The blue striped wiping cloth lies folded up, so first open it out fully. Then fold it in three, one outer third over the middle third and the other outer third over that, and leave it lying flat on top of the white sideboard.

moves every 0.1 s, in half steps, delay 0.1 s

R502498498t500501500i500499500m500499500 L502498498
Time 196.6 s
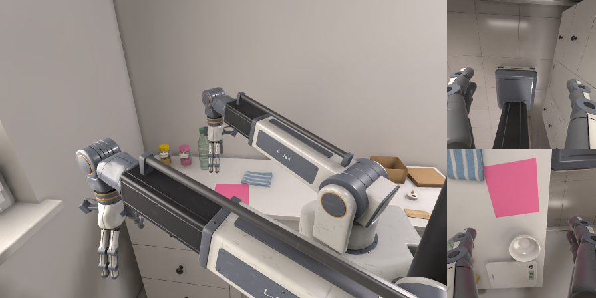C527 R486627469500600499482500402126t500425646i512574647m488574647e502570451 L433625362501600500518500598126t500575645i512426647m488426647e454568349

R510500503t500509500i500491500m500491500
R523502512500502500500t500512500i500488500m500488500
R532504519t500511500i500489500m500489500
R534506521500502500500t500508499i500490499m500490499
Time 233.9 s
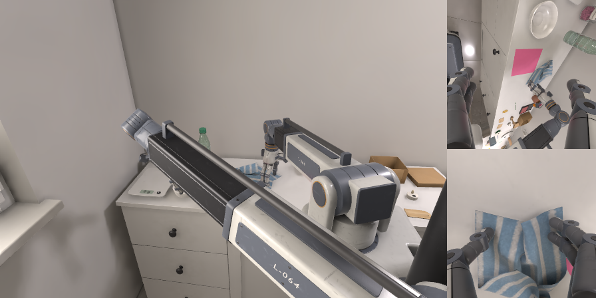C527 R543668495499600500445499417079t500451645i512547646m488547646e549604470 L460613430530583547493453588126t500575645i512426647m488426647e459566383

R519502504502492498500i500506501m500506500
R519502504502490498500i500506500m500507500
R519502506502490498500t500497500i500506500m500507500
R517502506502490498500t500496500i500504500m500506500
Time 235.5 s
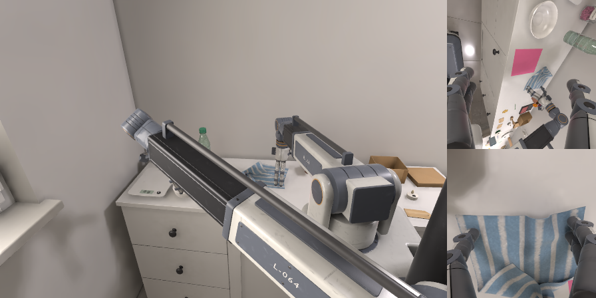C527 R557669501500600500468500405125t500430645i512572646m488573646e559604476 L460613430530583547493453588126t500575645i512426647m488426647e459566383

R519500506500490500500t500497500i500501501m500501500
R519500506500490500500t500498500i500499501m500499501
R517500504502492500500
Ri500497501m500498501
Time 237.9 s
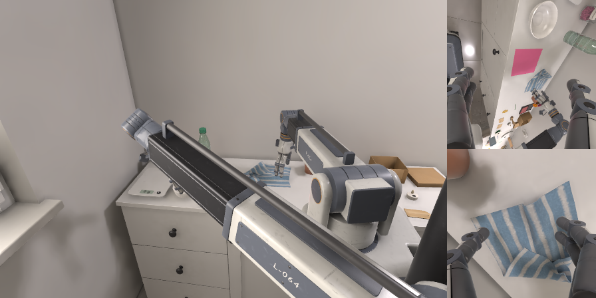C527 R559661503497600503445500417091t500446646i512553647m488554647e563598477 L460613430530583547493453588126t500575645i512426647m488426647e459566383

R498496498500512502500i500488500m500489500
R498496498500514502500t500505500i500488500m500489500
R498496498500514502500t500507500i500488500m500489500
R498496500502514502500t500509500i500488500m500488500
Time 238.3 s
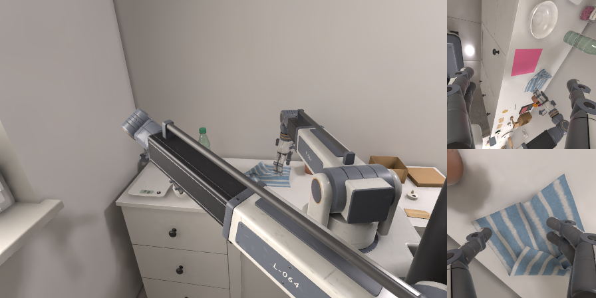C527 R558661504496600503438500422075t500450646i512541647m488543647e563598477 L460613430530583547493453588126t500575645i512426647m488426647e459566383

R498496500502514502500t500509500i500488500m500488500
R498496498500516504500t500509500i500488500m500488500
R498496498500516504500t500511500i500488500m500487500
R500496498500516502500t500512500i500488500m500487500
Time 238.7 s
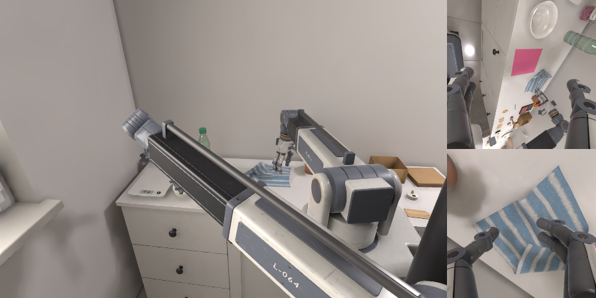C527 R558661504494600504429499429051t500460646i512527647m488529647e563598476 L460613430530583547493453588126t500575645i512426647m488426647e459566383

R498496500500516502500t500512500i500488500m500487500
R498496500500518502500t500513500i500489500m500487500
R498496498500518504500t500513500i500494500m500494500
R498496498500518504500t500513500i500495500m500495500
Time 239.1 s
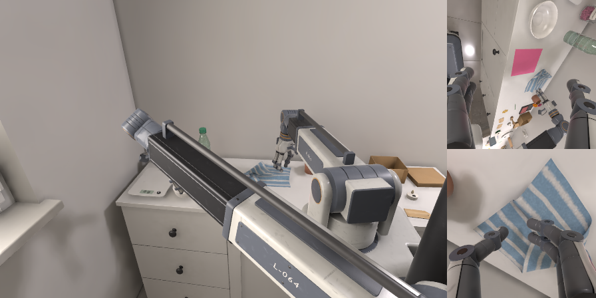C527 R557660504493600505421498439022t500475646i512514647m488515647e563598476 L460613430530583547493453588126t500575645i512426647m488426647e459566383

R498498498500518504500t500503499i500497499m500496499
R496498500500518502500t500510495i500490496m500489496
R498498498500520502500t500505500i500499500m500499500
R498496498500520504500t500511496i500493497m500493497
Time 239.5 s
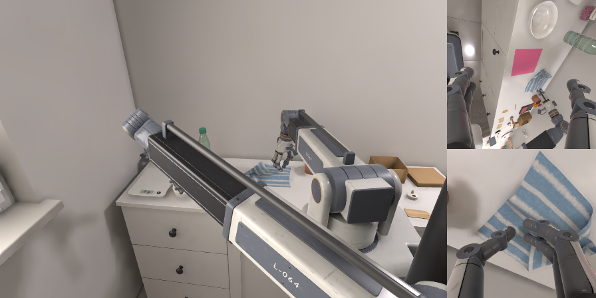C527 R556661504492599506412496452003t500487643i512507645m488507645e563598475 L460613430530583547493453588126t500575645i512426647m488426647e459566383

R498496498500520504500t500517493i500488495m500488495
R498496500500520504500t500498501i500503501m500502501
R496498500500522504500t500494504i500507503m500507503
R496498500500522504500t500493504m500508503
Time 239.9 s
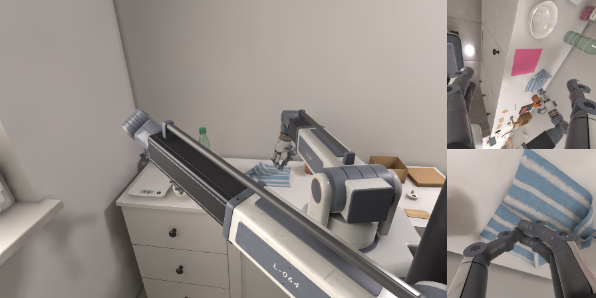C527 R556660505490599508407494464000t500493642i512505644m488504645e563598475 L460613430530583547493453588126t500575645i512426647m488426647e459566383

R496498498498522504500
R498498498498522504500
R498498500498524504500
R496498500501524506500
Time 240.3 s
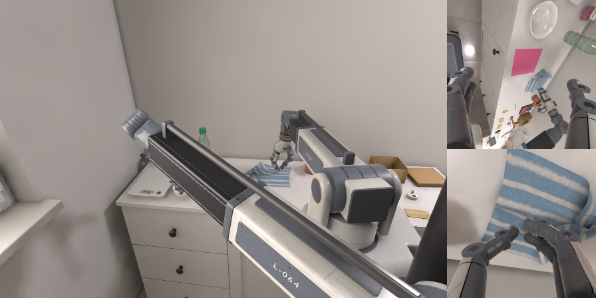C527 R555661505489599508402491480005t500488645i512511647m488510647e563598475 L460613430530583547493453588126t500575645i512426647m488426647e459566383

R496498498501522506500
R498498498498522504500
R498496500498524504500
R496496500499524506500
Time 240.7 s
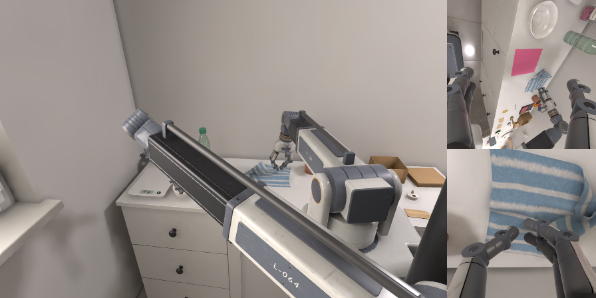C527 R554661505487599510401487497006t500488645i512511647m488511647e564598474 L460613430530583547493453588126t500575645i512426647m488426647e459566383

R496498498499524506500
R496498498498522504500
R496498500498522504500
R498498500499524506500
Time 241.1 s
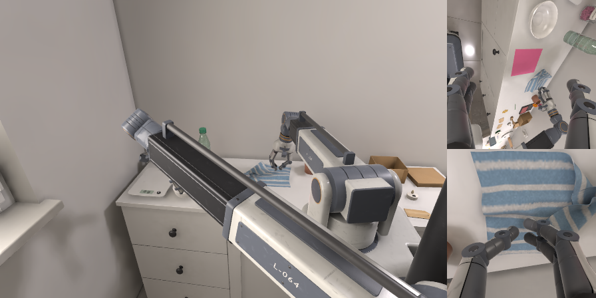C527 R553661506485598511402484515006t500488645i512511647m488511647e564599474 L460613430530583547493453588126t500575645i512426647m488426647e459566383

R498498498499524506500
R496498498499522506500
R496498500499522506500
R498498500498524504500
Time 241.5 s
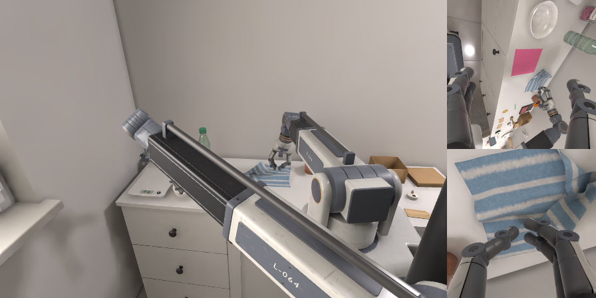C527 R552661506483598512407480531006t500488645i512511647m488511647e564599473 L460613430530583547493453588126t500575645i512426647m488426647e459566383

R498498498498524504500
R496498498499522506500
R496498500499522506500
R496498500497524506500
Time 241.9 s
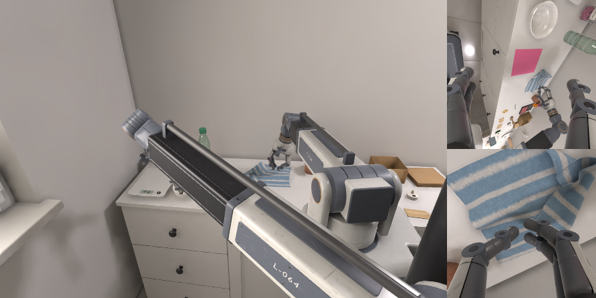C527 R552662506481597514416477549006t500488645i512511647m488511647e564600473 L460613430530583547493453588126t500575645i512426647m488426647e459566383

R496498498497522506500
R498496498498514504500
R500496498500506502500
hold
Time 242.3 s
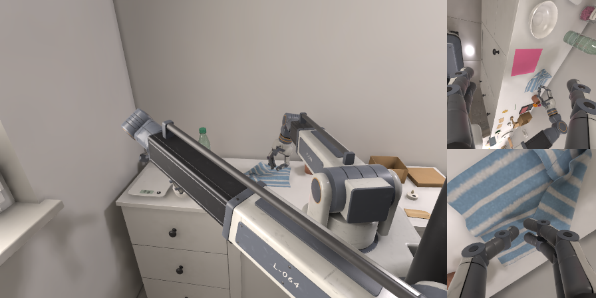C527 R551662507480597515423475558006t500488645i512511647m488511647e564600472 L460613430530583547493453588126t500575645i512426647m488426647e459566383

hold
R502510498
R502524498
R500530498
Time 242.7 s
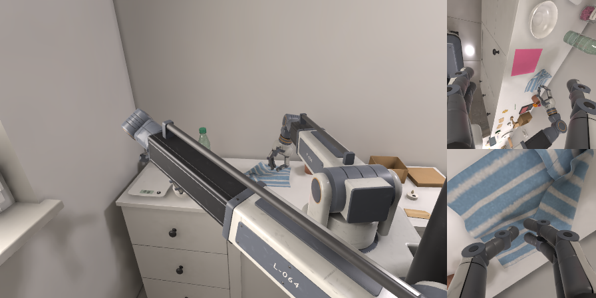C527 R551663507480597515423475558006t500488645i512511647m488511647e564601472 L460613430530583547493453588126t500575645i512426647m488426647e459566383

R500526498t500497500i500503500m500503500
R500514498498500496500
R498502500495500492500t500496500i500504500m500504500
R496500502493500491500t500493502i500504500m500504500
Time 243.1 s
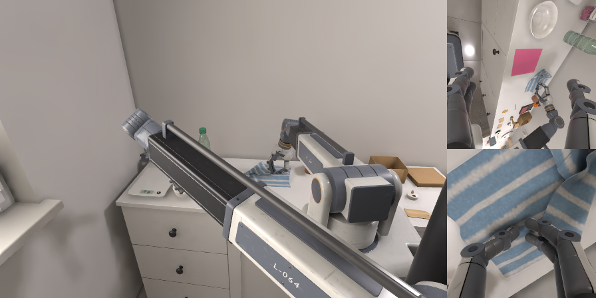C527 R551668507482597514422477559007t500488644i512513647m488513647e564605473 L460613430530583547493453588126t500575645i512426647m488426647e459566383

R496500502493500491500t500491502i500504500m500504500
R494500503495500492500t500489502i500504500m500504500
R494500503497500494500t500488502i500504500m500504500
R496500502498500496500t500487502i500504500m500504500
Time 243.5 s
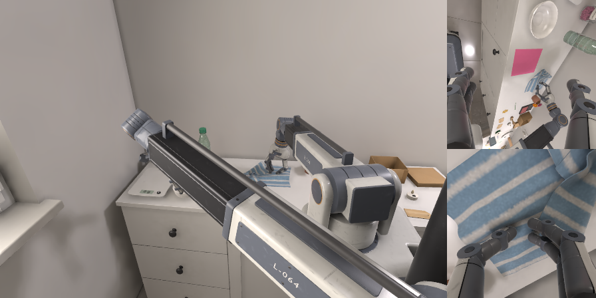C527 R550668507488599510421484559016t500484644i512517647m488517647e560604476 L460613430530583547493453588126t500575645i512426647m488426647e459566383

R498500502496500496500t500487502i500504500m500504500
R498502500t500486502i500505500m500505500
R496502500498500498500t500486502i500505500m500505500
R496502500498500496500t500485502i500505500m500505500
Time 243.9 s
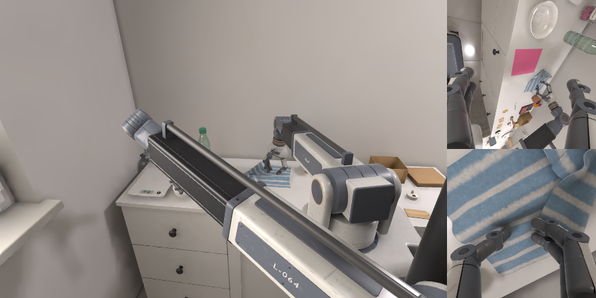C527 R549668508490599508421487560028t500476645i512522647m488522647e558604479 L460613430530583547493453588126t500575645i512426647m488426647e459566383

R496502502t500485501i500505500m500505500
R496502500t500485501i500504500m500504500
R498502500498500498500t500485501i500505500m500505500
R498502500t500487501i500504500m500504500
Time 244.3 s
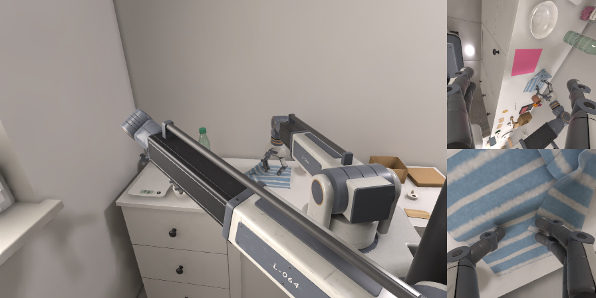C527 R548668509492600506421490560045t500466645i512528647m488528647e555604481 L460613430530583547493453588126t500575645i512426647m488426647e459566383

R498502502t500487501i500506500m500506500
R498502500500500500500
R498502500500500498500t500488500i500506500m500505500
R496502502i500504500m500504500
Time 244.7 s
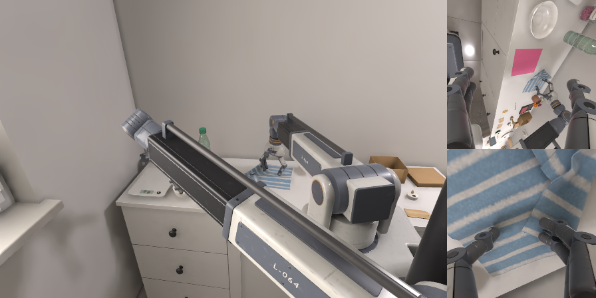C527 R547668510493600505420492560056t500460645i512533647m488533647e554604482 L460613430530583547493453588126t500575645i512426647m488426647e459566383

R496502502500500500500t500490500i500505500m500505500
R498502500t500493500
R498502500500500500500t500493500i500505500m500505500
R498502500m500504500
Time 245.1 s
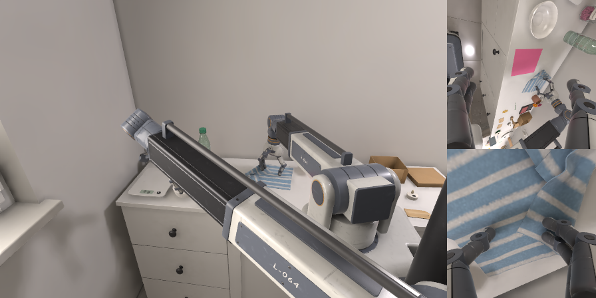C527 R546668510495600504420493560066t500454645i512537647m488537647e553604483 L460613430530583547493453588126t500575645i512426647m488426647e459566383

R496500502t500493501i500505500m500506500
R496500502500500500500t500495501i500504500
Rt500494501i500506500m500506500
R498502500t500496500i500504500m500504500
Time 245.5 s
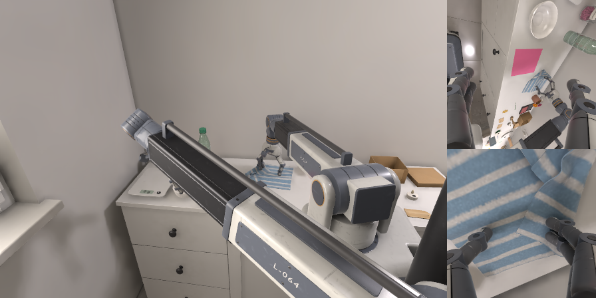C527 R545668511495600504420494560076t500449645i512542647m488543647e552604484 L460613430530583547493453588126t500575645i512426647m488426647e459566383

R496500500t500495500i500505500m500505500
R496500502i500504500
R496500502500500500500t500495500i500506500m500505500
R496500502i500504500
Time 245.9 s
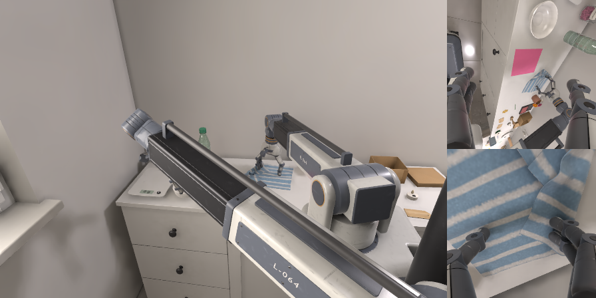C527 R544668512496600503420495560086t500445645i512548647m488548647e550604485 L460613430530583547493453588126t500575645i512426647m488426647e459566383

R496500500t500496500i500505500m500505500
R496500500
R496500502t500497500i500504500m500504500
R496500502t500497500i500504500m500504500
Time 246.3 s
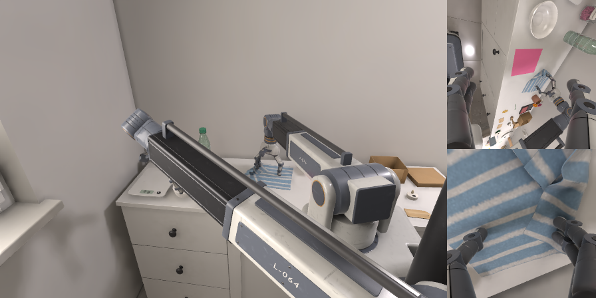C527 R543668513496600503420495560095t500441645i512553647m488553647e549604486 L460613430530583547493453588126t500575645i512426647m488426647e459566383

R496500502t500497500i500504500m500504500
R494500503500500500500t500497500i500505500m500505500
R494500503t500497500
R494498503t500497500i500505500m500505500
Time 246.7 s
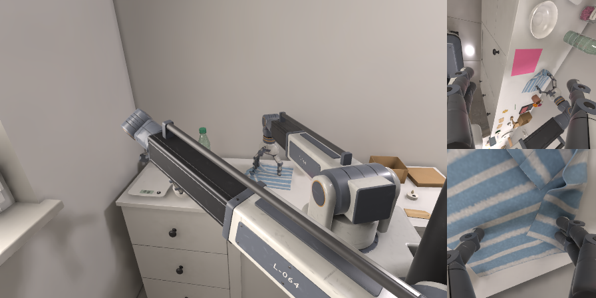C527 R542668513497600502420496560103t500437645i512557647m488557647e549604487 L460613430530583547493453588126t500575645i512426647m488426647e459566383

R496498502t500498500
R496498502t500497500i500505499m500505499
R496498502
R494498503t500497500i500505500m500505500
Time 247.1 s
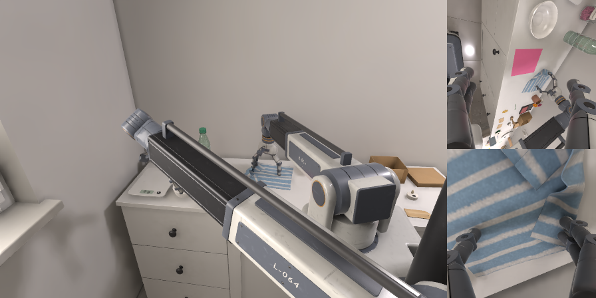C527 R541668514497600502420496560112t500432645i512562647m488562647e548604488 L460613430530583547493453588126t500575645i512426647m488426647e459566383

hold
R496498502t500497500i500505500m500505500
R496498502
R494498503500500500500t500497501i500505500m500505500
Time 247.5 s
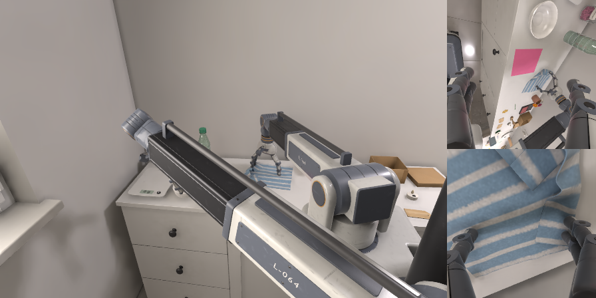C527 R540668515497600502420496560123t500427644i512567647m488568647e547604489 L460613430530583547493453588126t500575645i512426647m488426647e459566383

Rt500500502
R498498500t500503502
Rt500504502
Rt500505502
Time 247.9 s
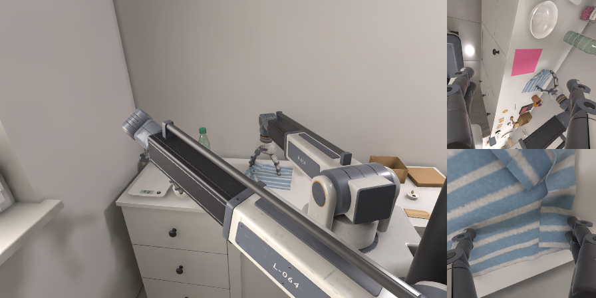C527 R539668515498600502420497560126t500426645i512571647m488571647e546604490 L460613430530583547493453588126t500575645i512426647m488426647e459566383

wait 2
R498476498
R495452494
R484436480t500501500
R470432465500500500500t500499499
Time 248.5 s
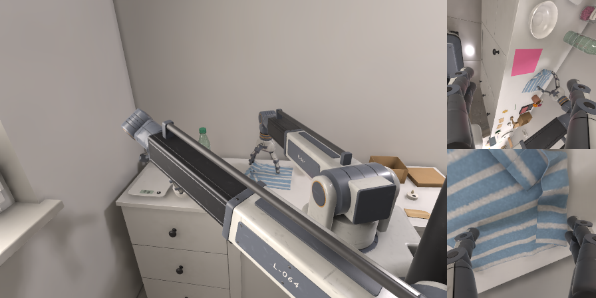C527 R538662515497600502420496560124t500430647i512571647m488571647e545597488 L460613430530583547493453588126t500575645i512426647m488426647e459566383

R457434452498500498500t500498499
R450440445498500496500
R453450449498500496500
R464460459
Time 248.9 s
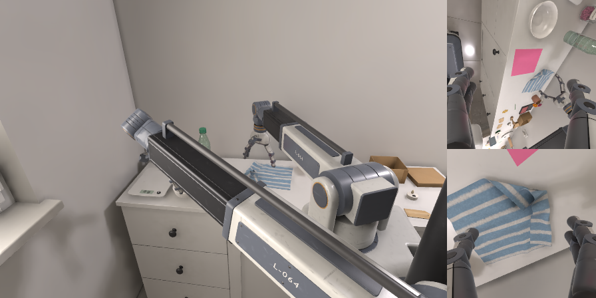C527 R530651506499600502420498560126t500428646i512571647m488571647e538589481 L460613430530583547493453588126t500575645i512426647m488426647e459566383

R480476478498500500500
R493490491498500500500
hold
hold
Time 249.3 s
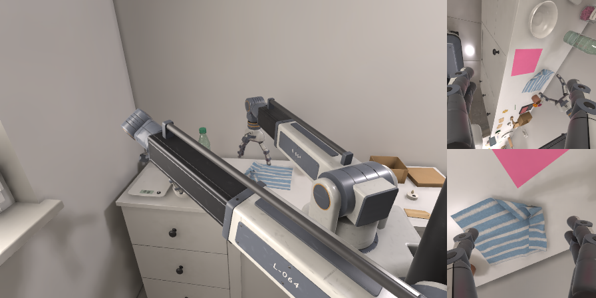C527 R525646501500600500420500560126t500428646i512571647m488571647e533585477 L460613430530583547493453588126t500575645i512426647m488426647e459566383

R504500502t500504500i500496500m500496500
R506504503500498502500t500512500i500488500m500489500
R506504503m500489500
R506504501502498502500t500509500i500489500m500489500
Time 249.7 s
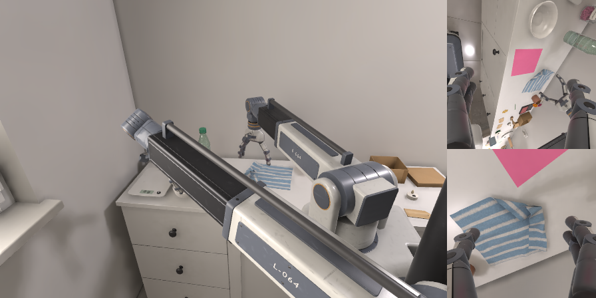C527 R526646502499600500420499560112t500435646i512564647m488564647e534586478 L460613430530583547493453588126t500575645i512426647m488426647e459566383

R506504501502498502500t500506500i500489500m500490500
R506504503502498502500t500505500i500489500m500489500
R506504503502498502500t500505500i500489500m500489500
R506504503t500506500i500489500m500489500
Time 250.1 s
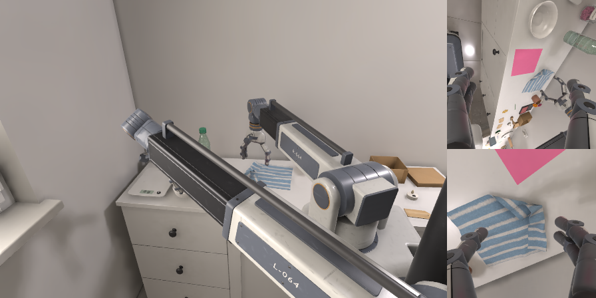C527 R527648503498600501419498559093t500443646i512553647m488554647e536587478 L460613430530583547493453588126t500575645i512426647m488426647e459566383

R506504503500498502500t500507500i500489500m500489500
R506504503500498502500t500508500i500488500m500489500
R506504501502498502500t500508500i500488500m500489500
R506504501502498502500t500509500i500488500m500488500
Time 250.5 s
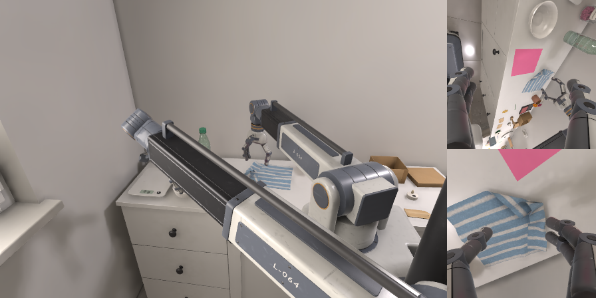C527 R528649504497600502418496558073t500450646i512540647m488541647e537588479 L460613430530583547493453588126t500575645i512426647m488426647e459566383

R506504503502498502500t500509500i500488500m500488500
R506504503502498502500t500509499i500487499m500487499
R506504501500498502500t500511499i500487499m500487499
R506504501500498502500t500512500i500487500m500487500
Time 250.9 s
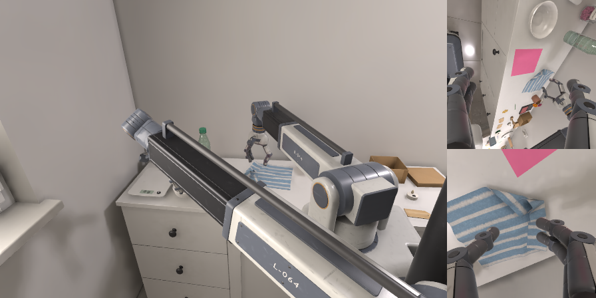C527 R529651505495600503418495556049t500461646i512526647m488527647e539590479 L460613430530583547493453588126t500575645i512426647m488426647e459566383

R504504504502498502500t500512500i500489500m500488500
R504504504502498502500t500512500i500496500m500495500
R506504503502498502500t500513500i500495500m500494500
R506504503502498502500t500512500
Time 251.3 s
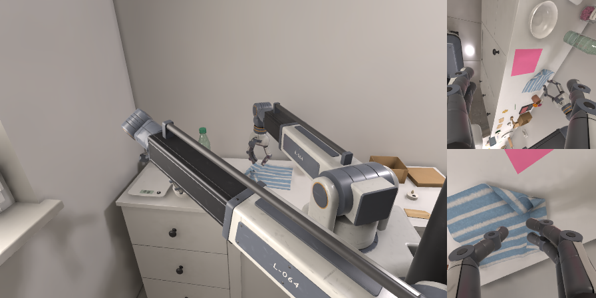C527 R530653506494600504417493555021t500476646i512514647m488514647e541591479 L460613430530583547493453588126t500575645i512426647m488426647e459566383

R506502501500498502500t500503499i500496499m500496499
R506502501500498504500t500511495i500489496m500489496
R506504503502498504500t500503499i500498499m500498499
R506504503502498502500t500512496i500493497m500492497
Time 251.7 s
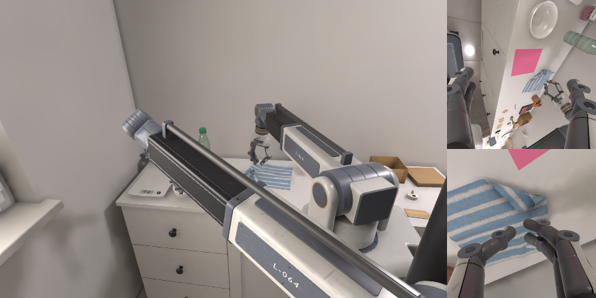C527 R531654507492600504416491554008t500484644i512509646m488509646e542592480 L460613430530583547493453588126t500575645i512426647m488426647e459566383

R506504503502498502500t500517492i500489494m500488494
R506504503502498502500t500497501i500503501m500503501
R506504501t500494504i500507503m500508503
R504504502500498502500i500508504
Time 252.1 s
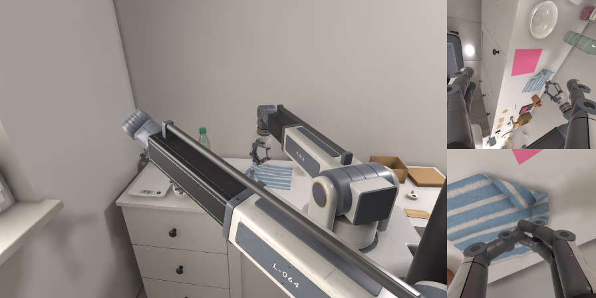C527 R532655508490599505416489552000t500495641i512503643m488503643e544593480 L460613430530583547493453588126t500575645i512426647m488426647e459566383

R506504503502496502500
R506504503
R506502503502498502500
R506502503
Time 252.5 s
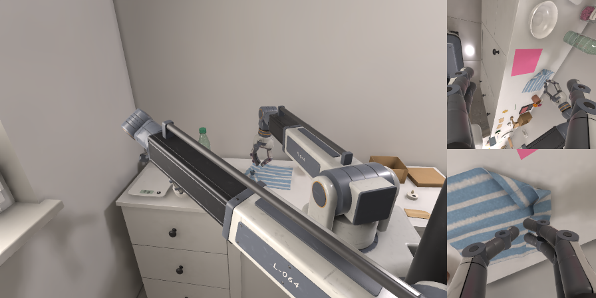C527 R533657509490599506415488551005t500488645i512510647m488511646e545595481 L460613430530583547493453588126t500575645i512426647m488426647e459566383

R506504503500498502500
R504504502502498502500
R504504502502498502500
R506504501502498502500
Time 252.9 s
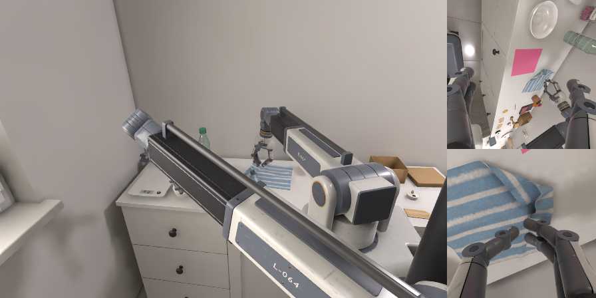C527 R534658510488599507414486549005t500488645i512511647m488511646e547596481 L460613430530583547493453588126t500575645i512426647m488426647e459566383

R506504503
R506504503502498502500
R506504503
R506504503500498502500
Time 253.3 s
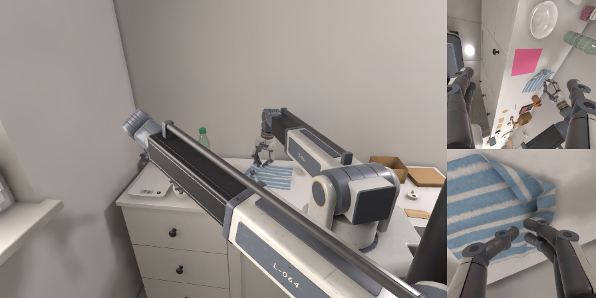C527 R535660511487599508414485548005t500488645i512511647m488511646e548598482 L460613430530583547493453588126t500575645i512426647m488426647e459566383

R506504503500498504500
R504502502502498502500
R502500500
hold
